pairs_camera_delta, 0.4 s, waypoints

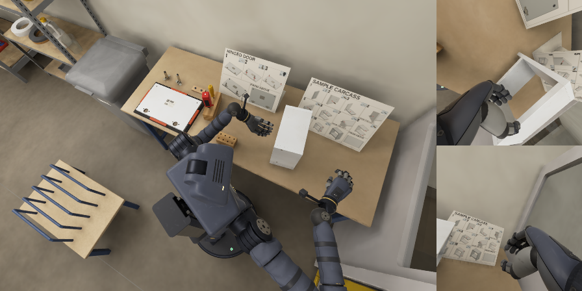R 496 130 946, 37 -28 89, 55 -70 -45, 21, tips 15 29 124, 21 65 125, 4 65 125, -13 66 122, -28 68 109. L 277 -98 1177, 91 35 -24, -14 -28 -95, 50, tips 15 -15 124, 21 -79 126, 4 -79 125, -12 -80 121, -27 -81 109. Base. Camera 1282, -11 -40 -91

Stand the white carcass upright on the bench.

R: position x=+0 y=+0 z=+0 grip=+1 thumb thumb_x=+0 thumb_y=+0 thumb_z=+0 middle middle_x=+0 middle_y=+0 middle_z=+0 ring ring_x=+0 ring_y=+0 ring_z=+0 little little_x=+0 little_y=+0 little_z=+0 | L: position x=-19 y=-6 z=+7 rotation rx=+0.4 ry=-0.3 rz=+0.2 grip=-1 thumb thumb_x=+0 thumb_y=+0 thumb_z=+0 index index_x=+0 index_y=+0 index_z=+0 middle middle_x=+0 middle_y=-1 middle_z=+0 ring ring_x=+0 ring_y=-1 ring_z=+0 little little_x=+0 little_y=-1 little_z=+0 | base forward=+0 left=+0 turn_left=+0.0
